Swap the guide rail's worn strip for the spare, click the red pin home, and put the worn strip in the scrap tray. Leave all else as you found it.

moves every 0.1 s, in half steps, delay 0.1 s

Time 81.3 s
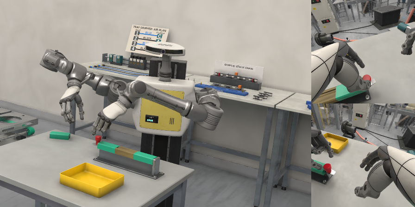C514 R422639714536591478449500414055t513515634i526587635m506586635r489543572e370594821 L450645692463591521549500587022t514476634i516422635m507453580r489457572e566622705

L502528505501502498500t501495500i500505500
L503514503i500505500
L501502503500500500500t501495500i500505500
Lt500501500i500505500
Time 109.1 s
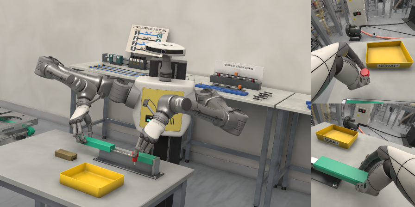C514 R437657700536592482450503414032t514525634i526573635m507573635r489546560e370599793 L491649646459591507516500599010t516467634i516431635m507451567r489453560e593625706

R549496475t502531490
R561496469t502531490
R570498462t502531490
R575498460t502531490e540502408
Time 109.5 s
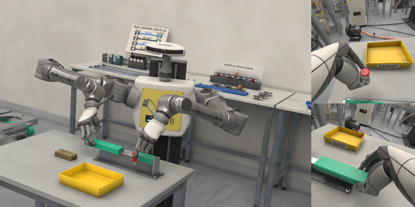C514 R448657693536592482450503414032t514525634i526573635m507573635r489546560e374600780 L491649646459591507516500599010t516467634i516431635m507451567r489453560e593625706

R567498465t502531490e539500421
R552498474t502531490
R533498483t501516496i499492498m500492497
R518498492t500499500i500499500m500499500
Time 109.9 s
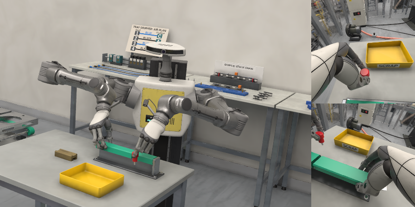C514 R460657686535592482450503414032t514525634i526573635m507573635r489546560e381600764 L492649646459591507516500599010t516467634i516431635m507451567r489453560e593625706

R510498498i500501500m500501500
hold
Rt500501500i500501500m500501500
Rt500500499i500501500m500501500 Lt503479494i504521493
Rt499496500i500506500m500505500r500500501 Lt503479494
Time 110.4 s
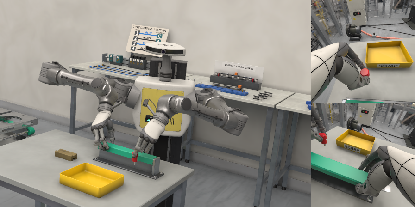C514 R462657685536592482450503414036t514522634i526575636m507575635r489546560e383600762 L491649646459591507516500599010t516467634i516431635m507451567r489453560e593625706

Rt499493500i500510500m500510500r500498505 Lt503479493
Rt499492500i500510500m500510500r500499506 Lt503479493
Rt499496500r500499506
Rr500499506
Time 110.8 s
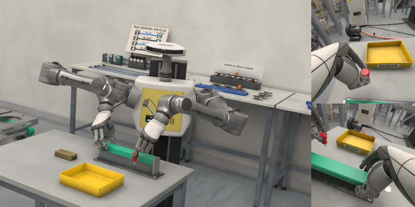C514 R462657685536592482450503414051t513516634i526584636m507584635r489545564e383600762 L492649646459591507516500599010t516467634i518431636m507451567r489453560e593625706

R498492506 L498494506
R487480510r500499503 L490488513500504500500
R472466521 L475478529500508500500
R452450532r500500501 L458470543500512500500
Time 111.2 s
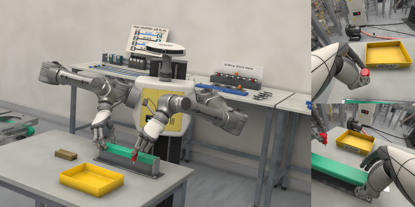C514 R461655686535592482450503413055t513515634i526586636m507586635r489544570e382600763 L491648647459591507517500599010t516467634i518431636m507451567r489453560e592625705

R435446547 L444466557500514500500
R425456560498500499500 L438468565500516500500
R420468566 L435476573500518500500
R418474567498500499500 L438482576500518500500
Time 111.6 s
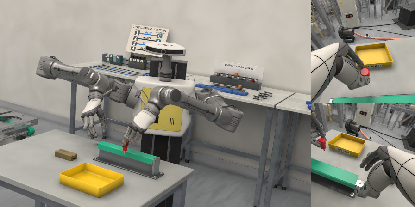C514 R448646695536591481450502414055t513515634i526586636m507586635r489544571e374596781 L479642658460591511527500596010t516467634i518431636m507451567r489453560e586621705

R418476566498500499500 L439490579501516498500
R423478565498500499500 L441492579501516498500
R435480557498500499500 L439494579502518501500
R452484543 L441496579502518501500e450506501
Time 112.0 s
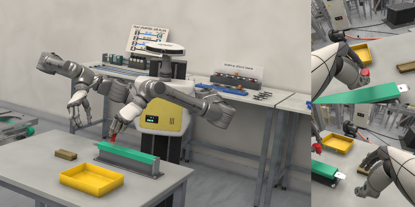C514 R430641708536591479449500414055t513515634i526586636m507586635r489544571e369595809 L466639674463591516538500592010t516467634i518431636m507451567r489453560e577619704

R472490525501500498500 L446504573500514500500e454508502
R489496511 L455516557500510500500e458512502
R499498502500500500500 L466526540500508500500
L478530526
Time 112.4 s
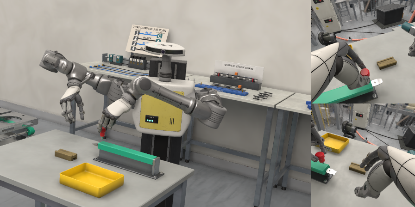C514 R423639715537590479449500414055t513515634i526586636m507586635r489544571e370595821 L454641689465591520548499588010t516467634i518431636m507451567r489453560e568620705

L490524513
L498510506
hold
hold
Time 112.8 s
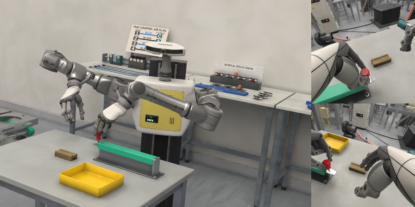C514 R423639714537590479449500414055t513515634i526586636m507586635r489544571e370595821 L450646692465591521549499587010t516467634i518431636m507451567r489453560e565622705

L504500502501500503500
L504504502500500504500
L504508502
L503508503
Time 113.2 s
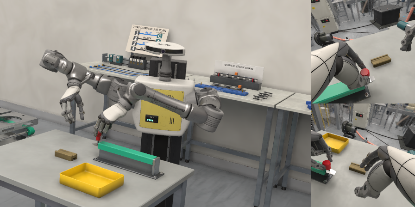C514 R423639714537590479449500414055t513515634i526586636m507586635r489544571e370595821 L450647692463591521549500587010t516467634i518431636m507451567r489453560e566623705

L501508503
L501508503
hold
hold
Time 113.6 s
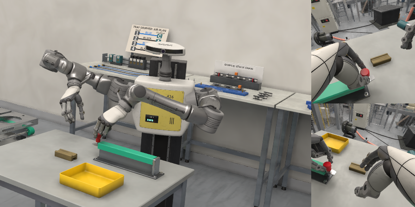C514 R423639714537590479449500414055t513515634i526586636m507586635r489544571e370595821 L450648693463591521549500587010t516467634i518431636m507451567r489453560e566625705

hold
L502508501
L502514501
L502518501
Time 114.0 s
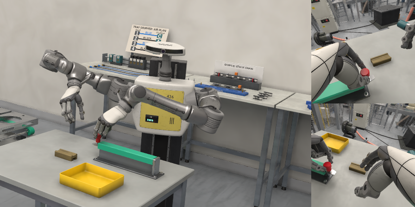C514 R423639714537590479449500414055t513515634i526586636m507586635r489544571e370595821 L450649693463591521549500587010t516467634i518431636m507451567r489453560e567625705

L502518501
L504520502
L504524502
L502522501
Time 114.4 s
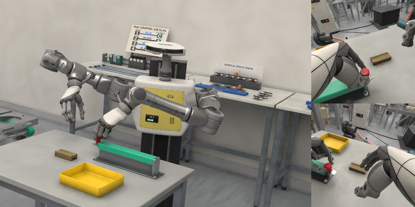C514 R423639715537590479449500414055t513515634i526586636m507586635r489544571e370595821 L450651693463591521549500587010t516467634i518431636m507451567r489453560e567626705

hold
L501504503t502479493
L501496503t502479493
L501500503t502479493
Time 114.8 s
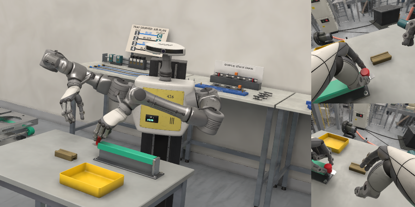C514 R423639714537591479449500414055t513515634i526586636m507586635r489544571e370595821 L450651693463591521549500587010t516467634i518431636m507451567r489453560e567627705

L502504501t502479493
L504506502t502479493
Lt502479493
Lt502479493
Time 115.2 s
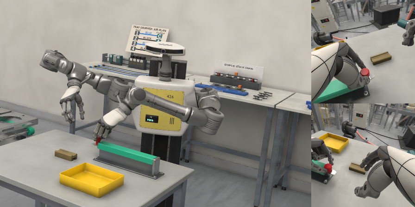C514 R423639714537590479449500414055t513515634i526586636m507586635r489544571e370595821 L450652693463591521549500587010t516467634i518431636m507451567r489453560e567626705

Lt502479493
R502500501 Lt501484496i501516495
R499506491 Lt500495499i500506499
R497516477 Lt500501500i501500500
R492532456501500503500 Li501500500
R491544440 Lt500501500i500499500
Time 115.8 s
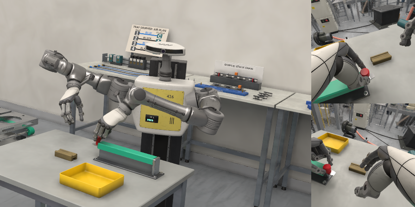C514 R422641712537591479449500414055t513515634i526586636m507586635r489544571e369595818 L450652693463591521549500587011t516468634i518430636m507451567r489453560e567626705

R489552428501500503500
R488556426500500504500 Lt500502500i500497500
R487556427500500504500e504516424 Lt499506499i500494499m500501504r500501503
R488550436e505516435 Lt499507499i499495499m500502507r500503506
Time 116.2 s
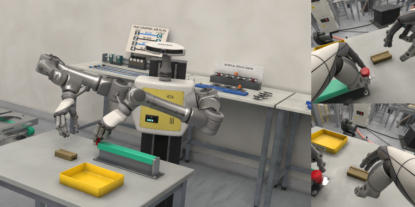C514 R419652697535592481450501413055t513515634i526586636m507586635r489544571e368599804 L450653692463591521549500587014t515470634i518428636m507451567r489453560e567627705

R492536451 Lt499504500m500501509r500503507
R495524470 Lm500501508r500502507
R497510486 Lr500500505
Lm500500503
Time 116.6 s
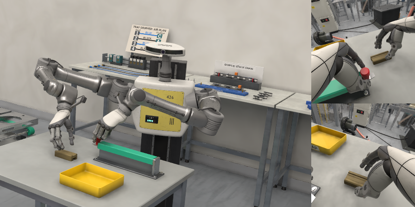C514 R417661686534592481450501413055t513515634i526586636m507586635r489544571e369601793 L450652692463591521549500587021t514475634i517423635m507453577r489457568e567627705

Lr500500502
hold
R504500502t500502500i500498500m500498500 L501496503t499503500i499497500
R504514502499498502500t501505500i500495500m500495500 L501484503t499506500i499494500
